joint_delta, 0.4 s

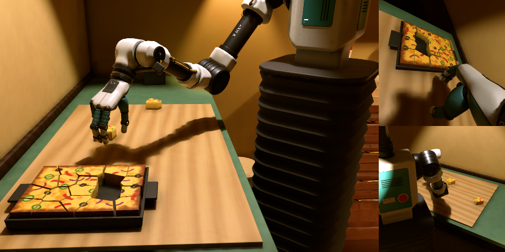R joints 25 19 91 22 -79 -5, 561 -339 94, 1 -1 -100, 99 11 0, 64, tips 15 8 124, 24 86 125, 6 86 126, -10 40 66, -22 39 59. Torso joints 422. Base. Camera 1123 323 439, -75 -56 -36, -60 80 1

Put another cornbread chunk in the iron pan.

R474741425928499161501t500500500i500500500r500500499l500500499 B500500500
